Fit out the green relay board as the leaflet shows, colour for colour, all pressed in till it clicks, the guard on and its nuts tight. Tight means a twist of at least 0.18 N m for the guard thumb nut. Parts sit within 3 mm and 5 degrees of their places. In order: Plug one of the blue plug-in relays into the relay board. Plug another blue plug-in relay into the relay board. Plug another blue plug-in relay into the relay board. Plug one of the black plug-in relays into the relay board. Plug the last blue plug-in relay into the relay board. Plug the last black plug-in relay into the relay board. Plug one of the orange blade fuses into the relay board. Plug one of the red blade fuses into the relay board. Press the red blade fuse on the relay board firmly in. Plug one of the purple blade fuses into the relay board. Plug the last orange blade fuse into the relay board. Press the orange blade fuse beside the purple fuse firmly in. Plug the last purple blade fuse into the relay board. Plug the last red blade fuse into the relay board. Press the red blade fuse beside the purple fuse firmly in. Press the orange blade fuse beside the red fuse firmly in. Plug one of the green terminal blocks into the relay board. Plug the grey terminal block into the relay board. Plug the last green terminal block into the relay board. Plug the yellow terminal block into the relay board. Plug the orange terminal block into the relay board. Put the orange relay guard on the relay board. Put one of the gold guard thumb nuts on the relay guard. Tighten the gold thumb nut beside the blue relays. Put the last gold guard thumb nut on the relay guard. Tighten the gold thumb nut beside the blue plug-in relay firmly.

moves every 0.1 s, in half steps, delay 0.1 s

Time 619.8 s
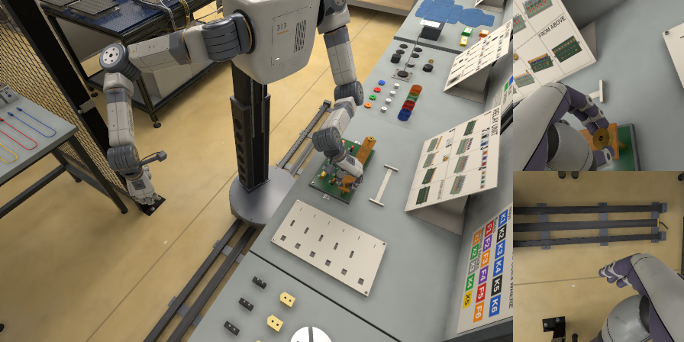C551 R399702402479571567521570432096t515488623i521606624m504606625r487607622l472604602e388617458 L577706401500600500402500521019t515470624i523436625m506436625r490460564l479460557e587668482

L502500499500546500500m500506498r500500497l501500498
L502500499500582500500t500489497r500500497l500500498e577486544
L502500499500610500500t500487496i499505499m500507498r500500497l500500498
L502500499500626500500t500485496l500500498e615456559
L500500500501632502500t500484495r500499498l500499498
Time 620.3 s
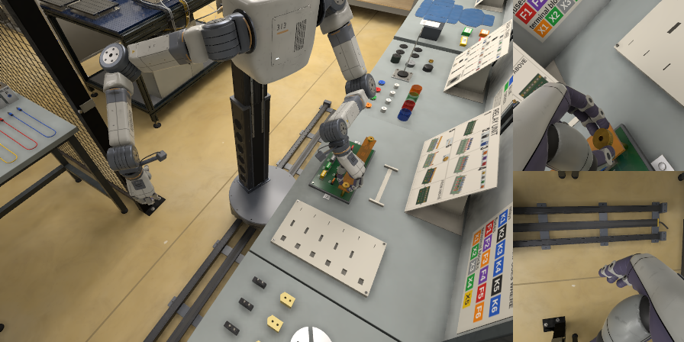C551 R399702402479571567522570432096t515488623i521606624m504606625r487607622l472604602e388617458 L577706401501600500432500573018t516470624i523437625m506437625r490460559l479460554e600665490

L500500500499628503500l500499498
L500500500499626503500m499507497r500499498e592420517
L500500500499612503500
L500500500499598503500r499499499l500499499
L499500498499590503500
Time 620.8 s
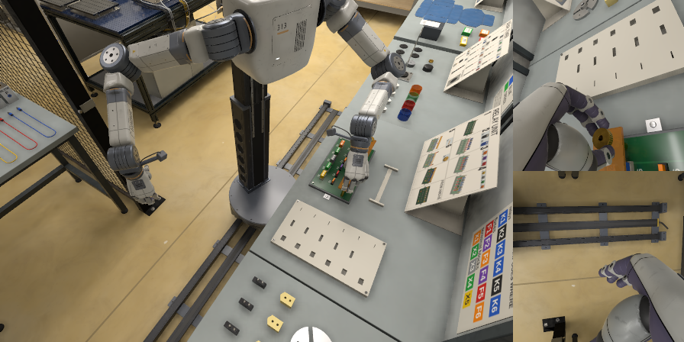C551 R399702402479571567521570432096t515488623i521606624m504606625r487607622l472604602e388617458 L577706402501600501527499596018t516470624i523437625m506437625r490459557l479459552e623649496

L501500497499586503500
L501500497499586503500i500506498r500498499
L501498497499586503500
L499500498500592500500
L498500497500604500500
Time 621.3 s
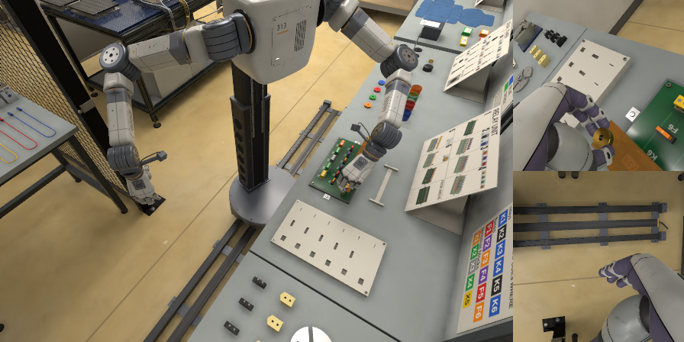C551 R399702402479571567521570432096t515488623i521606624m504606625r487607622l472604602e388617458 L578706402500600500584500554018t516469624i524437625m506437625r490457556l478458551e627638487

L498500497500616500500
L497500499501624502500
L497500499503628501500
L497498499502630499500
L497498499502632499500e390464401
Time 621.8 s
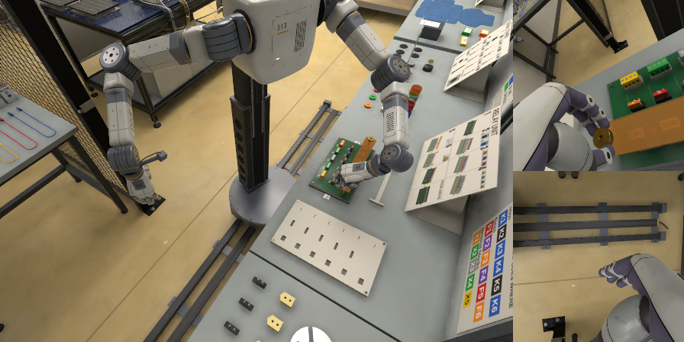C551 R399702402479571567521570432096t515488623i521606624m504606625r487607622l472604602e388617458 L578707401500600499591500459017t516469624i524437625m506437625r490457556l478458551e612636467

L496498500502632499500
L497498499503618496500
L498498501503592496500
L498498501502558499500
L498500501502528499500
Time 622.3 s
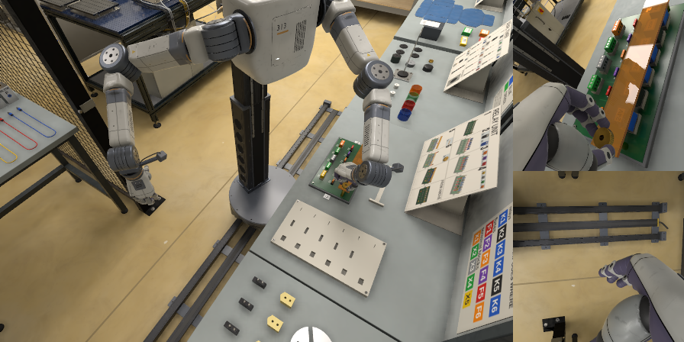C551 R399702402479571567521570432096t515488623i521606624m504606625r487607622l472604602e388617458 L577706401499600500521500402018t516469624i524436625m506437625r490457556l478458551e591630450

hold
hold
Lt498485496
L498498501500496500500t499489497i499505499m500505498
L498498501500478500500t500496499i500502500m500502500
L498500501500454500500t500501500i500499500m500499500e519500510
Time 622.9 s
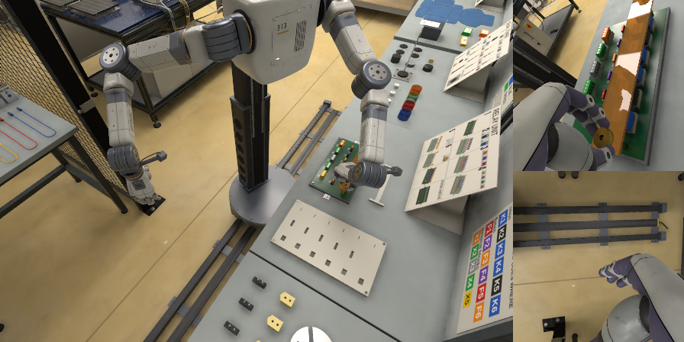C551 R399702402479571567521570432096t515488623i521606624m504606625r487607622l472604602e388617458 L577706401500600500514500401018t516470624i524436625m506437625r490457556l478458551e589630449

L499500503500420500500t500503500i500497500m500497500
L500500500500392500500t500504500i500495500m500495500
L503500501500376500500t500507500i500493500m500492500r500502504l500502504
L504500500500374500500t500507500i499495500r500501503l500501503e606526587
L504500503498372501500t500504500r500502506l501502506
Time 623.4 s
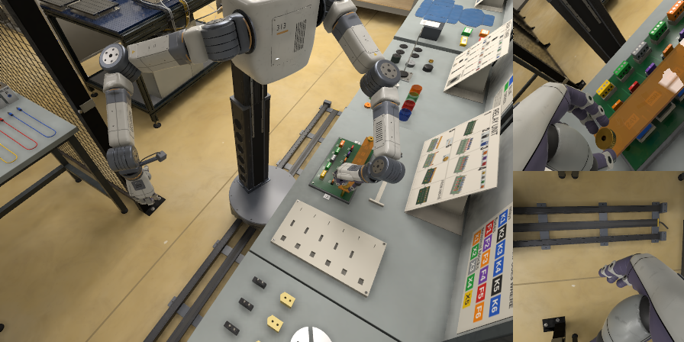C551 R399702402479571567522570432096t515488623i521606624m504606625r487607622l472604602e388617458 L577706401500600500574500433029t516475624i525431625m506431625r490458557l478459552e601633457

L503500501498372501500t500501500m501499500r500501504
L501498502498376501500l500500503e581520608
L500498500498380501500r500500502l500500502
L500498500498394501500r500500502l500500502
L498500501497406502500r500500502
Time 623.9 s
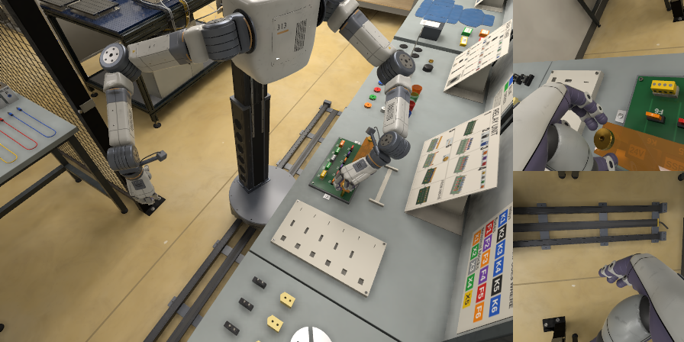C551 R399702402479571567521570432096t515488623i521606624m504606625r487607622l472604602e388617458 L578706401501600501595499531036t516479624i523428625m507428625r490460563l478461558e623638481

L499498498497414502500r500500502
L498500501498418501500e512516542
L498500501500418500500r500500501
L498500501500418500500
L499498498500410500500
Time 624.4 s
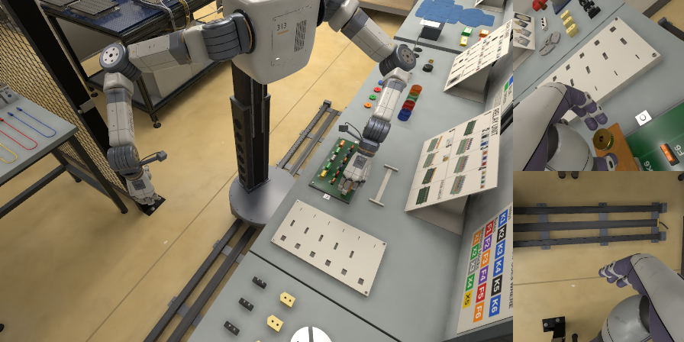C551 R399702402479571567521570432096t515488623i521606624m504606625r487607622l472604602e388617458 L577706402500600501548499588036t516479624i523428625m507428625r490460566l478461559e627641493

L501500497499396498500
L501500497499384498500
L502500499499376498500
L500500500499384498500
L498502501501408497500e423540461
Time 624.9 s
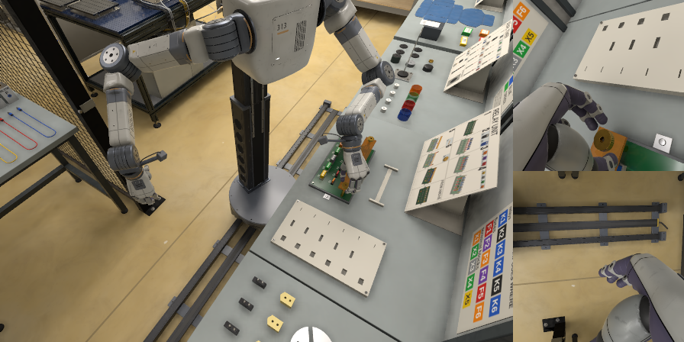C551 R399702402479571567521570432096t515488623i521606624m504606625r487607622l472604602e388617458 L577706401499600500463500593036t516479624i523428625m507428625r490460566l478461559e614658495

L498502501501440497500
L503500501502470499500
L501502502502490499500
hold
hold
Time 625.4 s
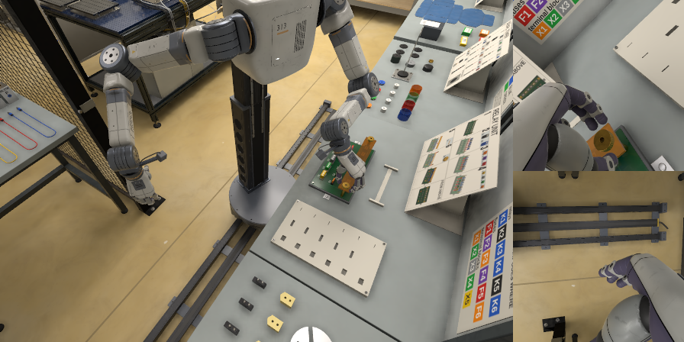C551 R399702402479571567521570432096t515488623i521606624m504606625r487607622l472604602e388617458 L577706401500600499425500566036t516479624i523428625m507428625r490460566l478461559e602664490

L500500500
hold
Lt499490500i500510500m500510500
Lt499488500i500511500m500511500
Lt500489500i500510500m500510500
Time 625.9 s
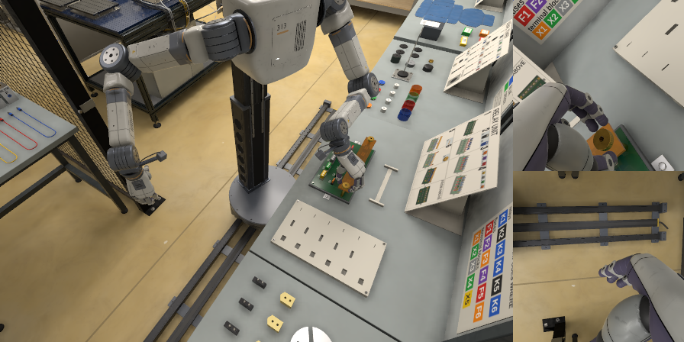C551 R399702402479571567521570432096t515488623i521606624m504606625r487607622l472604602e388617458 L577706401500600500425500566026t515474624i524433625m507433625r490460566l478461559e602664489

Lt501493498i500502499m499502499
Lt502479492i498508496m499508495r500500497l501500498
Lt504467485i497514494m499514492
Lt504467484i498515494m499515492r500500497l501500497
Lt504466485i498517494m499517493r500500497
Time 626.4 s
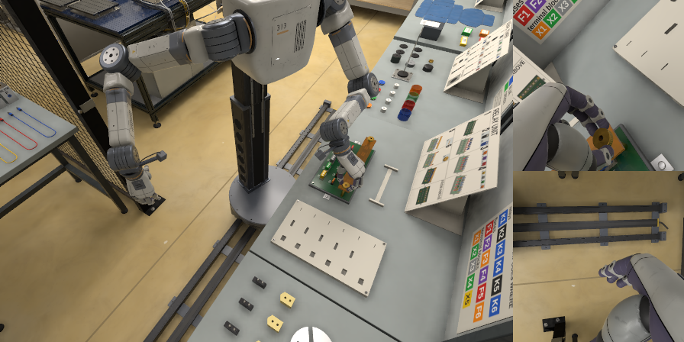C551 R399702402479571567521570432096t515488623i521606624m504606625r487607622l472604602e388617458 L577706402500600500425500567017t515469624i523437624m506437624r490460563l479461558e602664489

L502498499500508500500l500500498
L502498499500524500500r500500497l500500498
L502500499500548500500l500499498
L502500499500576500500m501515493r500499497l500499498
L502500499500594500500e579450531
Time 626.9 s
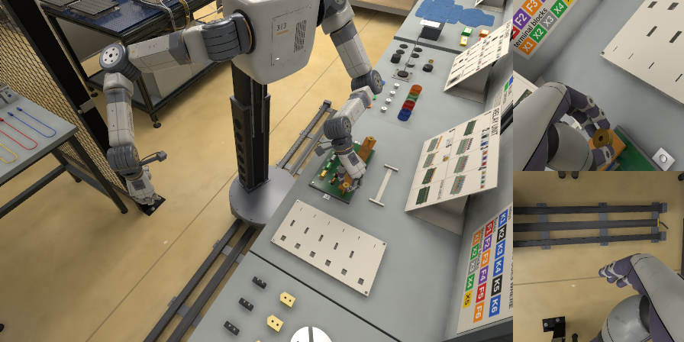C551 R399702402479571567522570432096t515488623i521606624m504606625r487607622l472604602e388617458 L577706402500600500442500581016t516469624i524438624m504438624r490460559l479460554e606663492

L502500499500604500500t503468485i497515494m501514493r500499498l500499498
L502500499501604502500
L502500499499602503500t502468486i497515495m500514494r499499499l500499498
L502500499499594503500
L502498499499574503500
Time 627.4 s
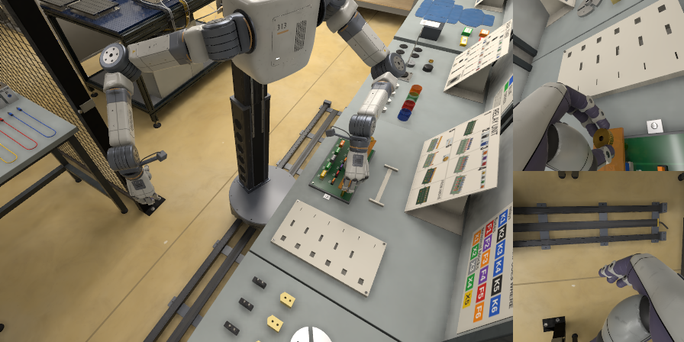C551 R399702402479571567521570432096t515488623i521606624m504606625r487607622l472604602e388617458 L577706402501600500523499597016t516469624i523438625m506438624r490458557l478459551e623649496

L501500497498550501500t501469486r500499499
L501500497498526501500
Lt501470487i498515494m500513494r500499499
hold
Lt501471488i498514495
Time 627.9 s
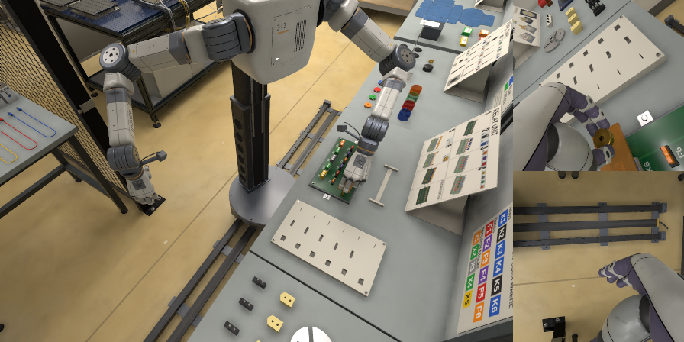C551 R399702402479571567521570432096t515488623i521606624m504606625r487607622l472604602e388617458 L577706402500600499551500586016t516469624i524438625m506438625r490457556l478458551e628641493

hold
L499500498500504500500
L499500498500510500500t500471488m499512494
L499500498500524500500
L499500498500538500500
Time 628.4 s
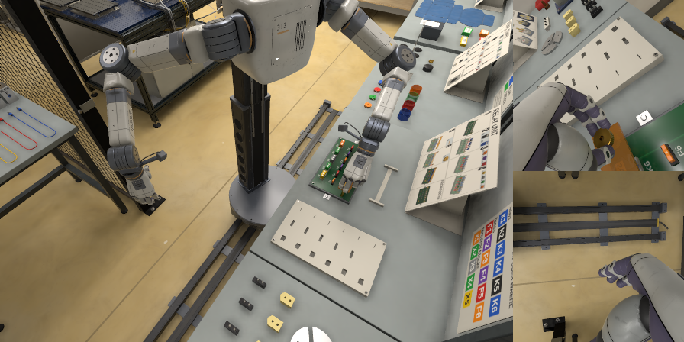C551 R399702402479571567521570432096t515488623i521606624m504606625r487607622l472604602e388617458 L577706402500600499555500584016t515469624i524438625m506437625r490457556l478458551e628640493

L499500498500546500500
L498500497500548500500
L498500497501538502500
L499498498501526502500
hold
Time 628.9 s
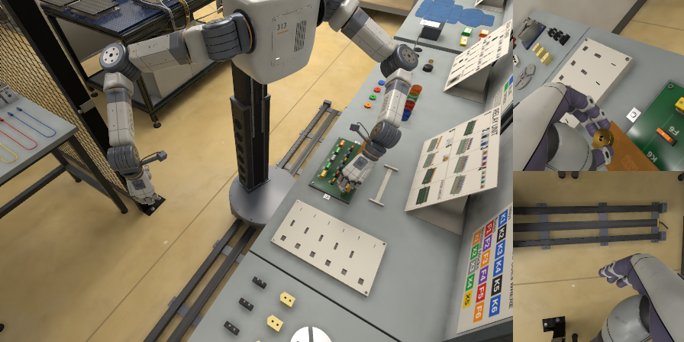C551 R399702402479571567521570432096t515488623i521606624m504606625r487607622l472604602e388617458 L578706402500600500579500561016t515469624i524438625m506437624r490457556l478458551e627638488

L498500497
hold
hold
L498500497500506500500e501492493
L498498497500512500500
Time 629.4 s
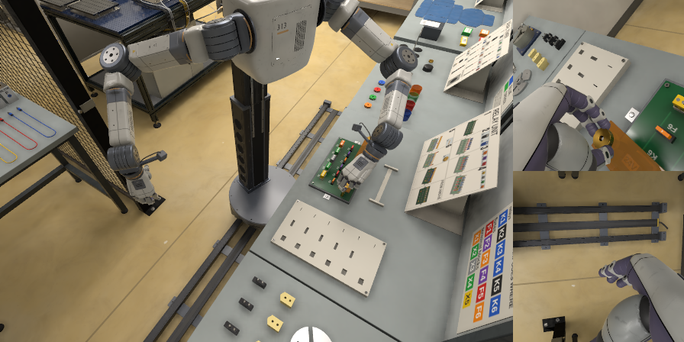C551 R399702402479571567521570432096t515488623i521606624m504606625r487607622l472604602e388617458 L578706402499600500581501558016t515469624i524438625m506437624r490457556l478458551e626638487

L499498498500526500500
L499498498500540500500
L498500497500548500500
L498498497500548500500
L498498497500536500500t502470487i497515494m500513494
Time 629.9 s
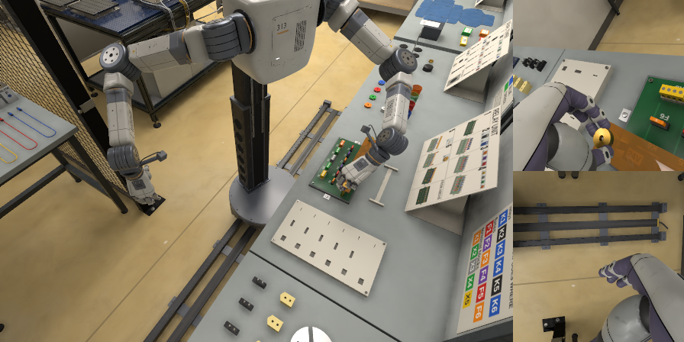C551 R399702402479571567521570432096t515488623i521606624m504606625r487607622l472604602e388617458 L578706402500600500594500533016t515469624i524438625m506437624r490457556l478458551e624638482

L499500498500522500500
L497498499500510500500
L497498499
hold
hold
L497500499500506500500
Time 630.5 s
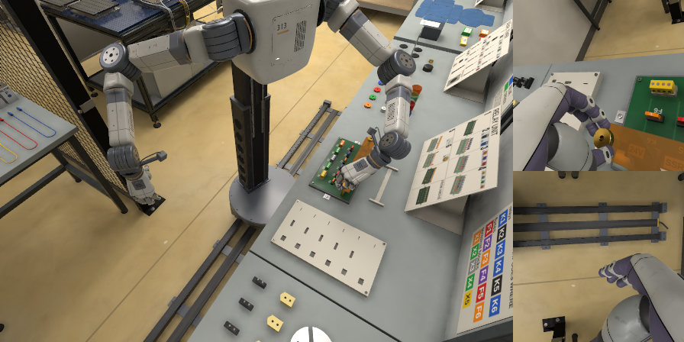C551 R399702402479571567521570432096t515488623i521606624m504606625r487607622l472604602e388617458 L578706401500600500598500520016t515469624i524438625m506437624r490457556l478458551e621638479

L497500499500512500500
L497500499500526500500
L497500499500540500500
L497498499500548500500
L497498499500548500500
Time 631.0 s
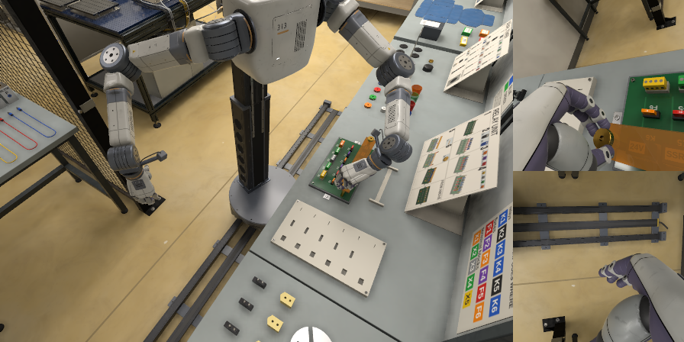C551 R399702402479571567521570432096t515488623i521606624m504606625r487607622l472604602e388617458 L578706401500600500600500505016t515469624i524438625m506437624r490457556l478458551e619638475

L497500499500538500500
L497500499500524500500
Lt499469486i497516494e494490485
hold
hold
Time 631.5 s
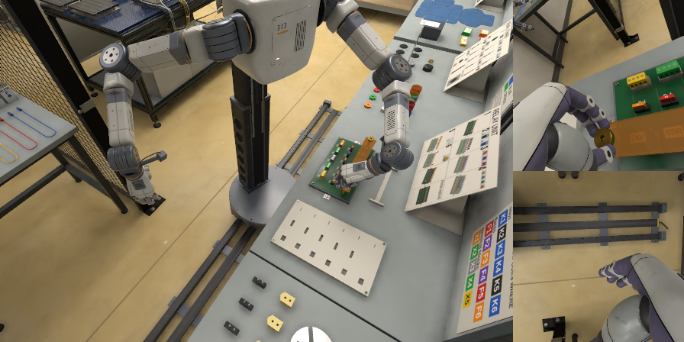C551 R399702402479571567521570432096t515488623i521606624m504606625r487607622l472604602e388617458 L578706401500600500598500479016t518469624i524438625m506438624r490457556l478458551e614636468

hold
Lt498483495i498508498m500506498
Lt499500500i500501500m500501500
Lt500502500i500498500m500498500
Lt500503500i500496500m500496500
Lt499508500i500491500m500490500r500501502l500501501
Lt497508500i500493500r500503503l501503503
L501500502t497505500m500495501r500502506l501502505
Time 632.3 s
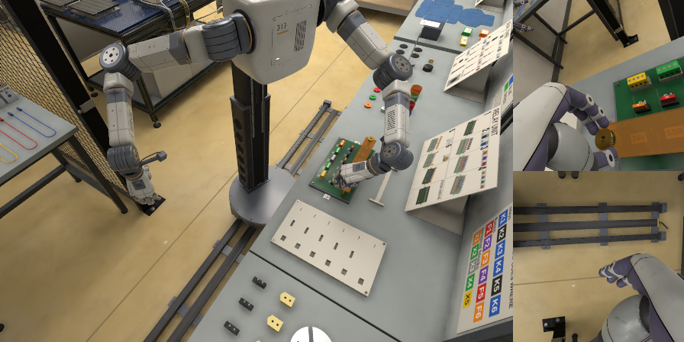C551 R399702402479571567521570432096t515488623i521606624m504606625r487607622l472604602e388617458 L577706401499600500598500479027t518475624i524432625m506433624r490458556l478459551e614636468

Lt498501500r500501504
L503500501500494500500l500500502
L502500499500484500500t500499500r500500502l500500502
L500500500500462500500r500500502
L500500500500434500500r500500502
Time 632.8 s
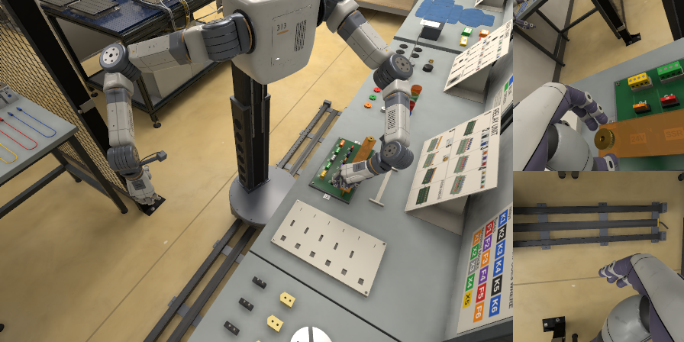C551 R399702402479571567521570432096t515488623i521606624m504606625r487607622l472604602e388617458 L577706401500600500599500483036t515479624i524428625m506428625r490460562l478461556e615636469

L501500502500426500500r500500502l500500502
L501500502500442500500r500500502
L500498500500466500500r500500502
Ll501500501
hold
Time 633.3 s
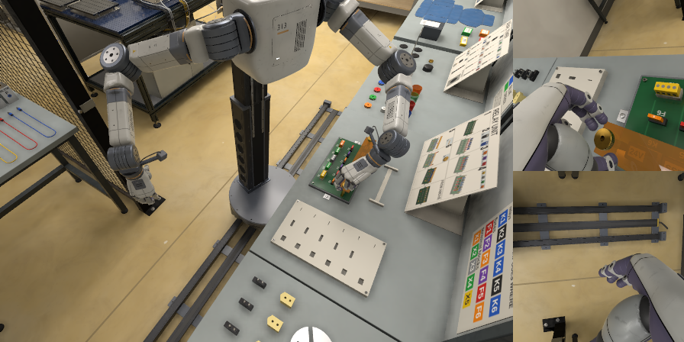C551 R399702402479571567521570432096t515488623i521606624m504606625r487607622l472604602e388617458 L578706401500600500596500529036t515479624i524428625m506428625r490460565l478461559e623638480

hold
hold
hold
hold
Lt500495500i500504500m500505500
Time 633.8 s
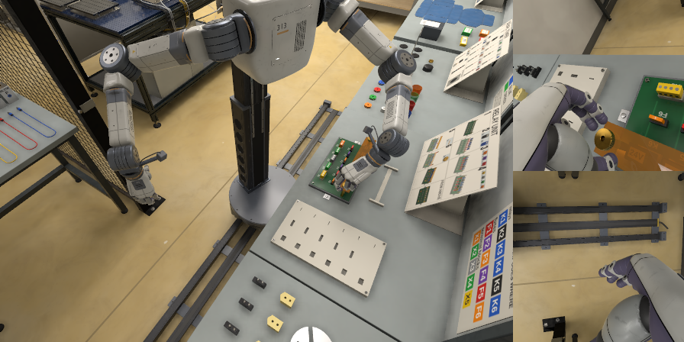C551 R399702402479571567521570432096t515488623i521606624m504606625r487607622l472604602e388617458 L578706401500600500595500530036t515479624i524428625m506428625r490460566l479461559e623638481

L500502500
Lt500495500i500504500m500505500
Lt500496500i500504500m500505500
Lt500496500i500504500m500505500
Lt500496500i500504500m500505500
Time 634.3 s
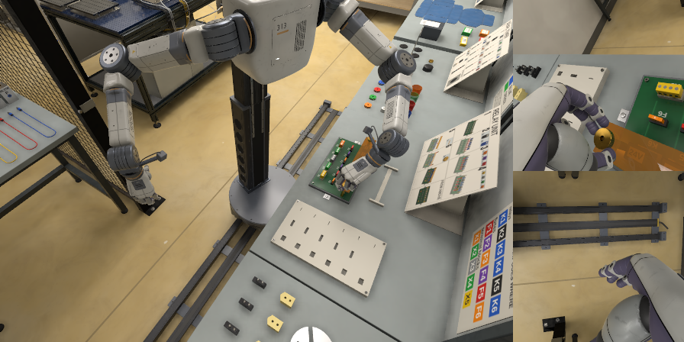C551 R399702402479571567521570432096t515488623i521606624m504606625r487607622l472604602e388617458 L578706401500600500595500530023t515473624i524434625m506435625r490460566l479461559e623638481

Lt500501500i500504500m500501500
Li500505500
Lt501486496i499505498m500507497r500500499l500500499
Lt502472490i498510496m499514494r500500497l500500497
L501500502500504500500t502472490i498511496l501500497
L498500501498510501500r500500497
L498500501500524500500i498512496m500513494r500500497l501499498
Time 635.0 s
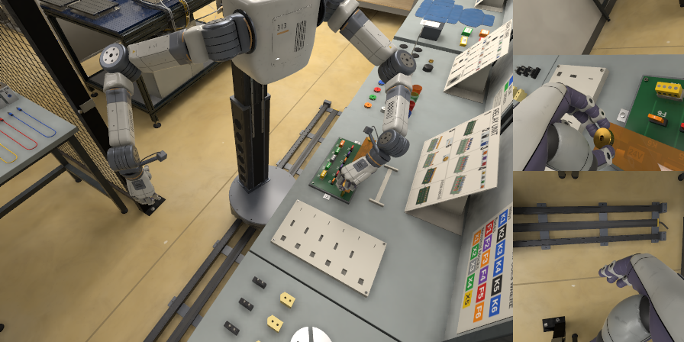C551 R399702402479571567521570432096t515488623i521606624m504606625r487607622l472604602e388617458 L578706401500600500596500529017t516470624i524437625m506438625r490460563l479461557e623638481

L498500501500544500500l500500498e479490462
L498500501500558500500t502471489i498514495m500514494r500500497l500500498
L498500501500564500500t501468486i497516494m500516493l500500498
L499500503502556499500t499464484i497518493m500516492r500499497l500499498
L498500501502540499500m499517492l500499498
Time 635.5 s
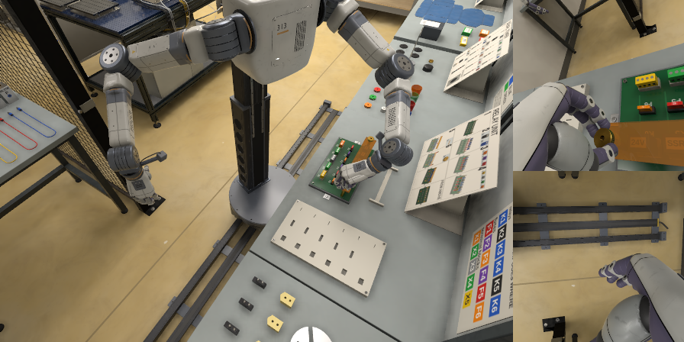C551 R399702402479571567521570432096t515488623i521606624m504606625r487607622l472604602e388617458 L578706401500600500599500489016t521469624i524438625m507439625r490460559l479460554e617637472

L500500500500522500500t496465484i497516494r500499498
Lr500499498l500499499
hold
Lt494466484r499499499l500499499
hold
Lt495474489i499512495m501513494
Lt497491497i500504498m501504498r501500500
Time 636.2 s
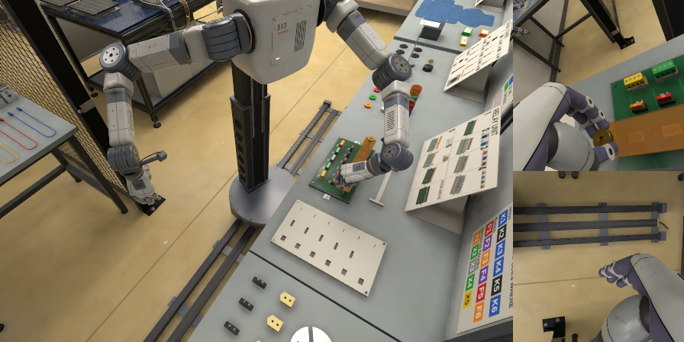C551 R399702402479571567521570432096t515488623i521606624m504606625r487607622l472604602e388617458 L578706402500600500597500476015t521469624i523438625m505439625r490458556l478458551e613636468

Lt500501500i500499500m500499500l500500501
Lt500503500i499497500m499497500
Lt500504500i499495500m499495500
Lt496512500i500486500m500486500r499500503l500500501
Lt494511500i501489501m501488500r499501504l501503503
Lt495507500i501494500m502493500r500502507l501501503
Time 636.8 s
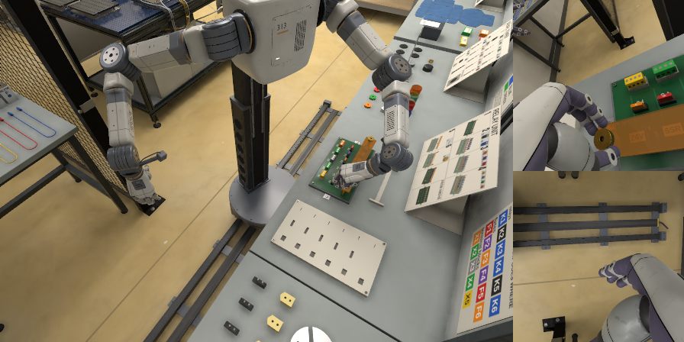C551 R399702402479571567521570432096t515488623i521606624m504606625r487607622l472604602e388617458 L577706401500600500597500475030t521476624i522430625m504432625r491458557l478458552e613636468

Lt497501500i501500500l501502504
Lr500500504l501502503
L500498500r500500502l500501503
L500494500t499500500r500500502l500500502
L500484500
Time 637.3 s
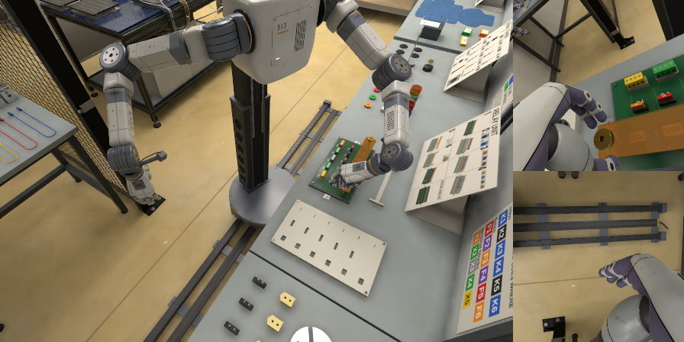C551 R399702402479571567521570432096t515488623i521606624m504606625r487607622l472604602e388617458 L577706401500600500597500475042t516482624i524425625m506425625r490460565l479462557e613636468

L497462502l500499501
L490438508e526472506
L474420519l500500501e535466513
L457410529e536464515
L444412536
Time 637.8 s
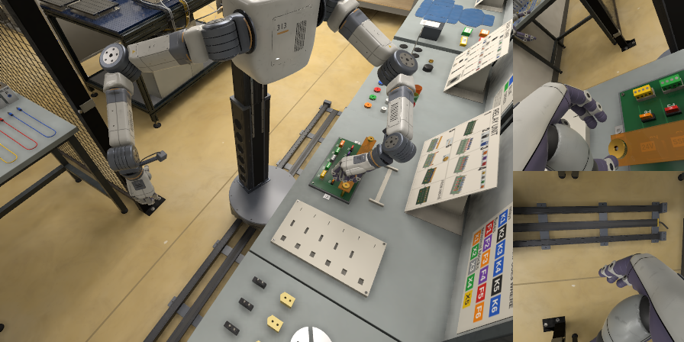C551 R399702402479571567521570432096t515488623i521606624m504606625r487607622l472604602e388617458 L575695403500600500597500475042t515482624i524425625m506425625r490460566l478461559e618631469

L447424532
L463448523
L481472511
L495488503
hold
